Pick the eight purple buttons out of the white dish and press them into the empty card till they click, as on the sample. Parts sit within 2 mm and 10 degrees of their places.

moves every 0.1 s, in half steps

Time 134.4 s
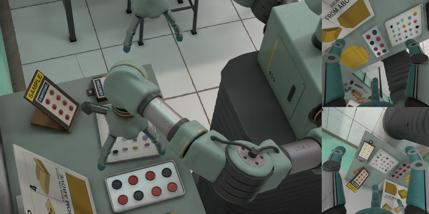C557 R502766484500600500530500404142t500418647i571541647m429541647e509734549 L491773403500600500470500595142t500582647i571459647m429459647e547718359

R503498499 L503498499
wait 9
B500503506
B501509521
R505496493 B501516539
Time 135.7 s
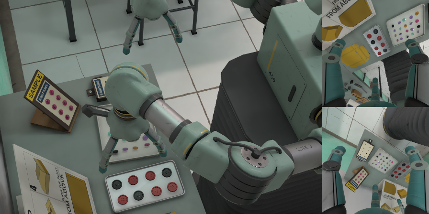C557 R502767481500600499532499405142t500418647i571541647m429541647e507734544 L493772399500600499468501595142t500582647i571459647m429459647e550718356

B501522551
B501524555
B501522550
B501515536
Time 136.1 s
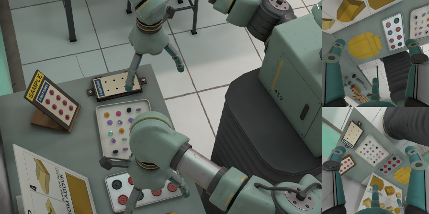C557 R503766452500600500546500411142t500418647i571541647m429541647e497734518 L506773370500600501454500589142t500582647i571459647m429459647e568718338

L501494513 B501507516
hold
hold
hold
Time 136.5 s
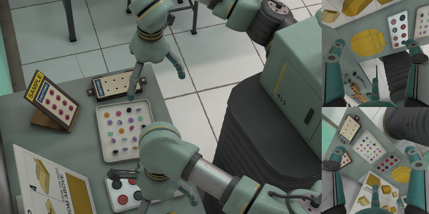C557 R503766449500600500548500413142t500418647i571541647m429541647e496734514 L509772367500600500451500587142t500582647i571459647m429459647e572718336

hold
hold
hold
hold
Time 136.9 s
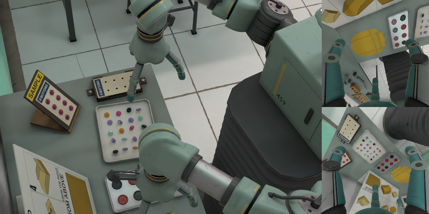C557 R503766449500600500548500413142t500418647i571541647m429541647e496734513 L509773367500600500451500587142t500582647i571459647m429459647e572718336

hold
hold
hold
hold
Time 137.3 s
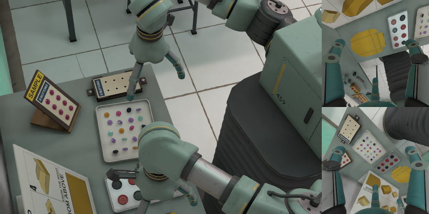C557 R503766449500600500548500412142t500418647i571541647m429541647e496734513 L508772367500600500451500587142t500582647i571459647m429459647e572718336

R502508497t500504500i497498500m503498500
R499522494t500512500i490494500m510494500
R495544489i490494500m510494500
R493564485t500510500i491495500m509495500
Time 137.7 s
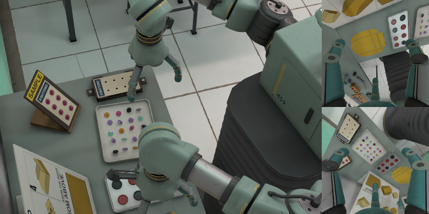C557 R502770448500600500548500413128t500428647i562536647m438536647e495736513 L509772367500600500451500587142t500582647i571459647m429459647e572718336

R489590480500502500500t500507499i491495499m509495499
R485610475t500506500i491495500m509495500
R484626474t500505500i490495500m510495500
R482632473t500506500i490494500m510494500
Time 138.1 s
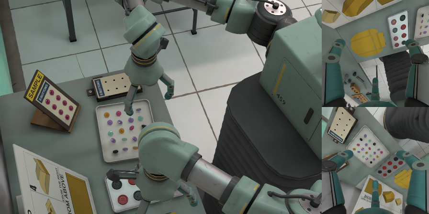C557 R499787445501600500548500412107t500436647i552530647m448530647e493747512 L509772367500600500451500587142t500582647i571459647m429459647e572718336

R482636473499502502500t500507500i490494500m510494500
R482632473t500508500i490494500m510494500
R485618475t500508500i490494497m510494497
R489598480500502500500t500508500i490494493m510494493
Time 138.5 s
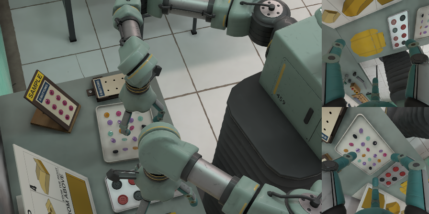C557 R496809441500600500547500412083t500445647i541523646m459523646e492761510 L509772367500600500451500587142t500582647i571459647m429459647e572718336

R493576485t500508500i490494490m510494490
R495556489t500508500i489494489m511494489
R497538493t500512494i490494492m510494492
R501522496t500512490i490495495m510495495
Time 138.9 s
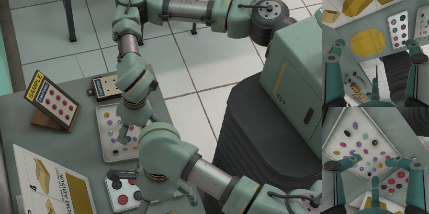C557 R494820439501600500546500411055t500455646i527516634m473516634e492768508 L509772367500600500451500587142t500582647i571459647m429459647e572718336

R501512498t500511488i492495498m508495498
R501504498t500512490i489494499m511494499
Rt500509495i489494500m511494500
Rt500508498i491495500m509495500
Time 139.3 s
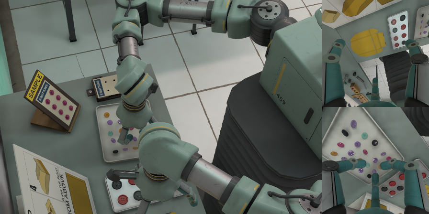C557 R494822438500600500546500411028t500471633i516509633m484509633e493769508 L509772367500600500451500587142t500582647i571459647m429459647e572718336

R503498499t500505500i496497500m504497500
Rt500505500i498498500m502498500
Rt500506500
Rt500512500
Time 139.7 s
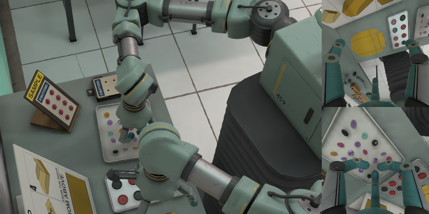C557 R494822438500600500546500411017t500477633i512506633m488506633e493769508 L509772367500600500451500587142t500582647i571459647m429459647e572718336

Rt500506497i493496495m507496495
Rt500503500i499500500m501500500
Rt500502499i497499498m503499498
Rt500508496i492496494m508496494
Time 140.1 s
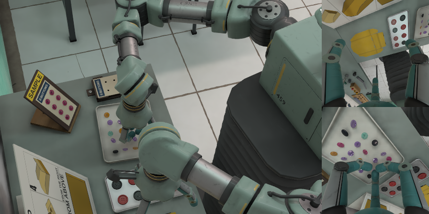C557 R494822438500600500546500411008t500484632i509505631m491505631e493769508 L509772367500600500451500587142t500582647i571459647m429459647e572718336

Rt500501500i501501500m499501500
Rt500503498i496498497m504498497
R506494499t500499503i504504503m496503503
Rt500500502
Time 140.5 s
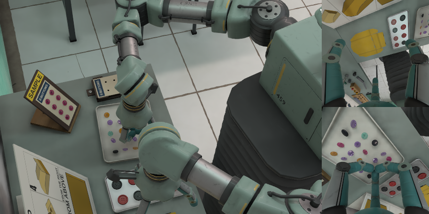C557 R494822438501600500546500411003t500488630i507503630m493504630e493769508 L509772367500600500451500587142t500582647i571459647m429459647e572718336

hold
R503496499
hold
hold
R501500498t500505500i496498500m504498500
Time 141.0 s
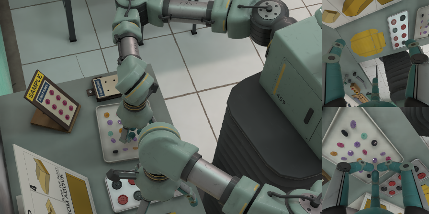C557 R495821438501600500546500411009t500488632i511506632m489506633e493769508 L509772367500600500451500587142t500582647i571459647m429459647e572718336

R500504500
R498508499t500505500m505497500
R498512499501500503500t500505500i496497500m505497500
R498512499t500502500i498498500m502499500
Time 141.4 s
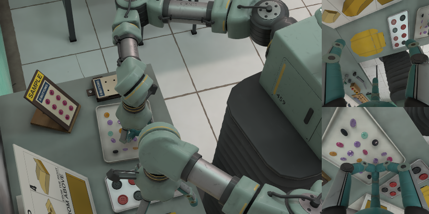C557 R494823438500600500546500411000t500493633i507504633m493504634e493770508 L509772367500600500451500587142t500582647i571459647m429459647e572718336

R500512500t500503498i496498497m504498497
R501512498t500505497i494496496m506496495
R501512498t500505497i494496496
R501512498i494496496
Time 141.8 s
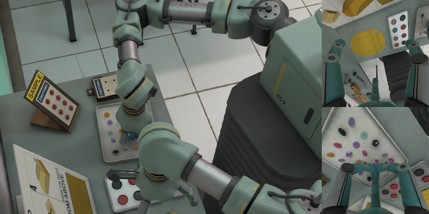C557 R494826438499600500546500411000t500493633i507504633m493504634e493771508 L509772367500600500451500587142t500582647i571459647m429459647e572718336

R503512499
R502512501
R502512501
R502510501
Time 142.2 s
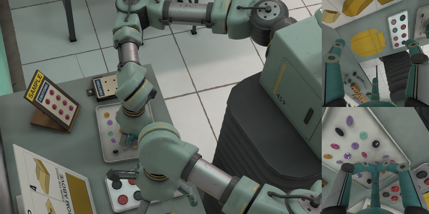C557 R493828438499600500546500411000t500494633i507504633m493504634e493772508 L509772367500600500451500587142t500582647i571459647m429459647e572718336

R503508499
R503506499
R501504498
R501504498
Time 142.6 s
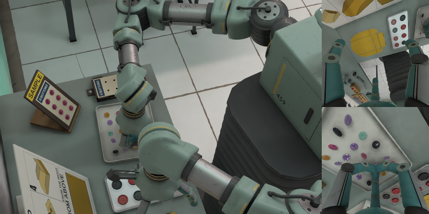C557 R493830438499600500546500411000t500494633i507504633m493504634e493773508 L509772367500600500451500587142t500582647i571459647m429459647e572718336

hold
R503504499
hold
R503498499
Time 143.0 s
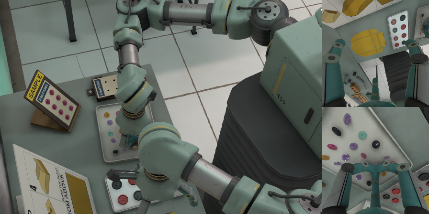C557 R493830438499600500546500411000t500494633i506504633m494504633e493774508 L509772367500600500451500587142t500582647i571459647m429459647e572718336

hold
hold
hold
hold
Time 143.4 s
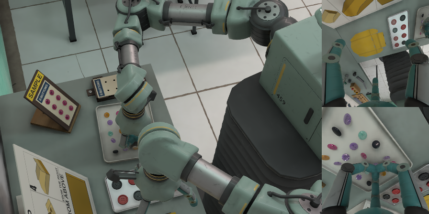C557 R493830438499600500546500411000t500494633i506504633m494504633e493774508 L509773367500600500451500587142t500582647i571459647m429459647e572718336

hold
R503494502
R503490502501502498500
Rt500500498i498499497m502498497
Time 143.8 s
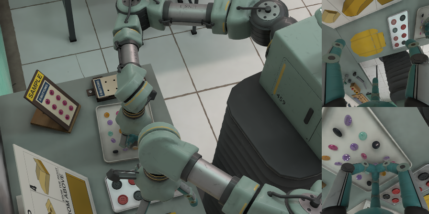C557 R493829438500600500546500411000t500494633i506504633m494504633e493773508 L509772367500600500451500587142t500582647i571459647m429459647e572718336

R503492499t500493500i504502499m496502499
R504500498t500489500i509505499m491505499
R503506499t500490501i508505500
R503508499
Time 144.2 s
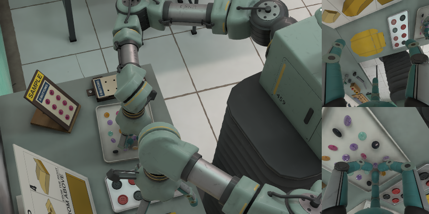C557 R494830438500600501546500411016t500483633i514508632m486508632e493773508 L509772367500600500451500587142t500582647i571459647m429459647e572718336

R503506499
hold
R503500499
hold
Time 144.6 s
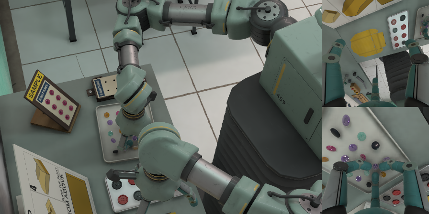C557 R494831438500600501546500411019t500482633i515509632m485509632e493774508 L509772367500600500451500587142t500582647i571459647m429459647e572718336

Rt500506499i496497500m504498500
hold
Rt500506500m504498500
Rt500499500i501500500m504497500
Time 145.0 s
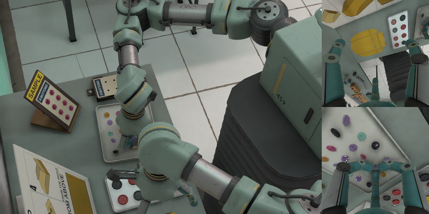C557 R494830438500600501545500411012t500487633i513508633m488507632e493774508 L509772367500600500451500587142t500582647i571459647m429459647e572718336

Rm504497500
Rm504497500
Rm504498500
Rt500502500i498499499m501500499
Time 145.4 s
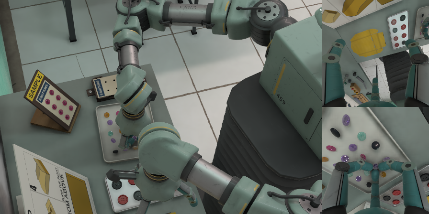C557 R494831438500600501546500411011t500485632i514508633m492504633e493774508 L509772367500600500451500587142t500582647i571459647m429459647e572718336

Rt500503499i496498498m502500498
Rm501500498
Rt500502499i497498499
R503498499497500501500t500500499i499499499m500499500
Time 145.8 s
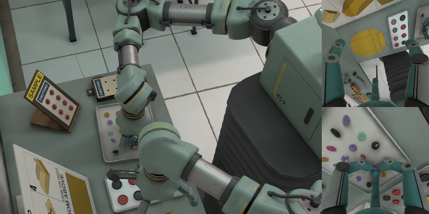C557 R494831438500600501546500411010t500486633i514508633m492504631e493774508 L509772367500600500451500587142t500582647i571459647m429459647e572718336

Rt500499500i501500500m499500501
R503494499t500497500i503501500m498501501
R503488499t500496500i504502500m497502500
R503480499m496502500
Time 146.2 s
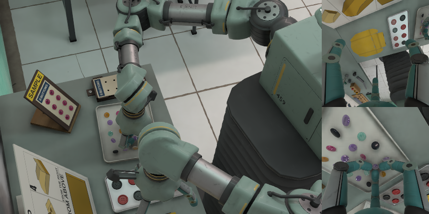C557 R494830438500600499546499411015t500483632i516509633m490505632e494774509 L509772367500600500451500587142t500582647i571459647m429459647e572718336

R502474501t500499500i500500499m494504500
R502474501i499499500
R503480499
R503486499
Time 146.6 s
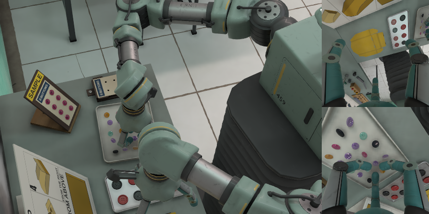C557 R494827438500600499545499411019t500482632i516509633m485509632e493772509 L509772367500600500451500587142t500582647i571459647m429459647e572718336

hold
hold
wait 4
R503502499
R503506499
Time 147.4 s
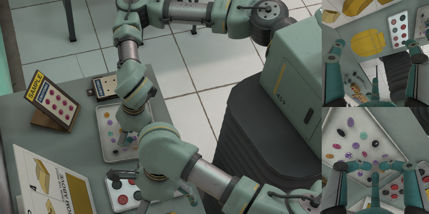C557 R494826438500600499546499411019t500482632i516509633m485509632e493772509 L509772367500600500451500587142t500582647i571459647m429459647e572718336

R503514502
R503518502502500501500
R503518502
R504514501
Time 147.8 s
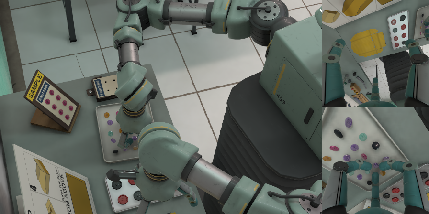C557 R494829439500600500546500411019t500482632i516509633m485509632e493773509 L509772367500600500451500587142t500582647i571459647m429459647e572718336

R503508499
hold
hold
R503498499
Rt500505500i496498500m504498500
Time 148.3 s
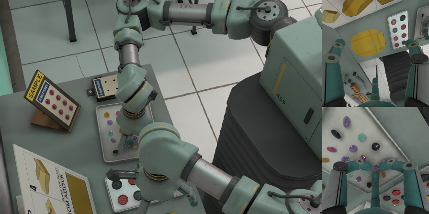C557 R494831439500600500546500411019t500482632i516509633m485509632e494774509 L509772367500600500451500587142t500582647i571459647m429459647e572718336

hold
Rt500505500i495498500m504498500
Rt500504500i495497500m504497500
Rt500502500m504497500
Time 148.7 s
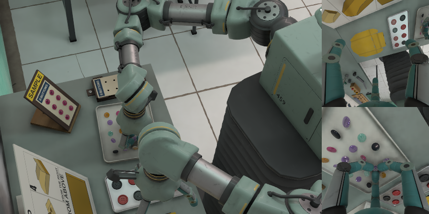C557 R494831439500600500546500411010t500487633i512507633m488507633e494774509 L509772367500600500451500587142t500582647i571459647m429459647e572718336

Rt500501499i498498498m502499499
Rt500503497i496497495m504497496
hold
Ri496498497
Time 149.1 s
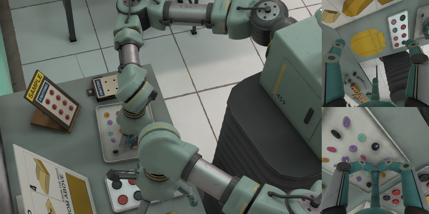C557 R494830439500600500546500411010t500487632i511506632m489506633e494774509 L509772367500600500451500587142t500582647i571459647m429459647e572718336

Rm504498497
hold
hold
R503488502t500502499i497499499m503498498
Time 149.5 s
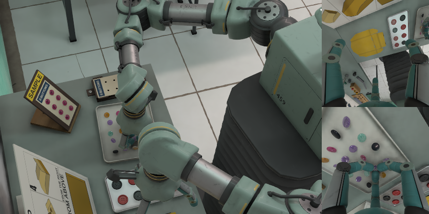C557 R494830439500600500546500411010t500487632i511506632m489507632e494774509 L509772367500600500451500587142t500582647i571459647m429459647e572718336

R503478507
R500464522
R499454540
R495450567
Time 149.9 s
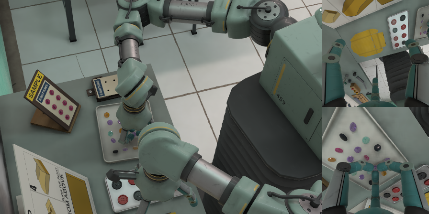C557 R494826442500600500545500411010t500487632i511506633m489507632e494772512 L509773367500600500451500587142t500582647i571459647m429459647e572718336

R493452590
R494460608
R492468616
R492476621
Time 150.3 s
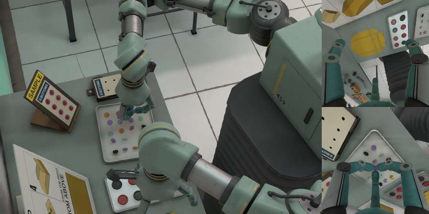C557 R492820458500600500545500411010t500487632i511507633m489507632e499766527 L509772367500600500451500587142t500582647i571459647m429459647e572718336

R492484624
R492494624
R492502621
R493508605501498498500
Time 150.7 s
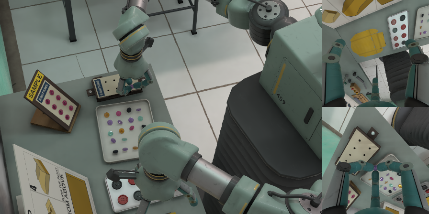C557 R490818478500600500546500411010t500487632i511506633m489507632e511762545 L509772367500600500451500587142t500582647i571459647m429459647e572718336

R495514589
R497518564
R499520543
R500518524
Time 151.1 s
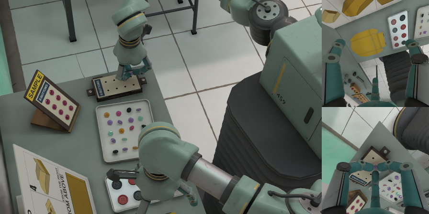C557 R489821490501600500546500411010t500487632i511506633m489507632e519761554 L509772367500600500451500587142t500582647i571459647m429459647e572718336

R501514513
R503508507
R503504502
hold
